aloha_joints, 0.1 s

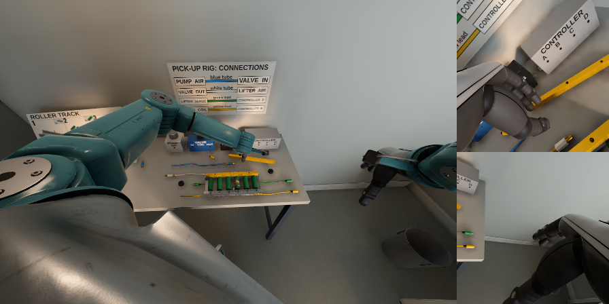R joints 70 31 -57 122 44 -108 68, 459 -114 347, 0 0 -100, 100 0 0, 96, tips 15 -12 123, 21 106 124, 4 106 125. L joints 79 38 -110 89 37 -68 108, 542 269 109, 1 0 -100, -82 -57 -1, 25, tips 15 -27 125, 21 -67 126, 4 -66 126. Torso joints 411. Base. Head 35 47. Camera 102 46 667, 56 39 -73, 57 -82 0
[1.385, 0.666, -1.917, 1.546, 0.649, -1.180, 1.890, 0.26, 0.015, -0.027, 0.125, 0.021, -0.067, 0.126, 0.004, -0.066, 0.126, 1.222, 0.537, -0.998, 2.122, 0.761, -1.876, 1.184, 1.00, 0.015, -0.012, 0.123, 0.021, 0.106, 0.124, 0.004, 0.106, 0.125, 0.411, 0.000, 0.000, 0.000, 0.613, 0.821]

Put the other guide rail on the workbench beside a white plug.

[1.356, 0.749, -1.916, 1.735, 0.597, -1.305, 2.010, 0.26, 0.015, -0.027, 0.125, 0.021, -0.067, 0.126, 0.004, -0.066, 0.126, 1.222, 0.536, -0.999, 2.121, 0.760, -1.877, 1.184, 1.00, 0.015, -0.012, 0.123, 0.021, 0.106, 0.124, 0.004, 0.106, 0.125, 0.411, 0.000, 0.000, 0.000, 0.612, 0.821]
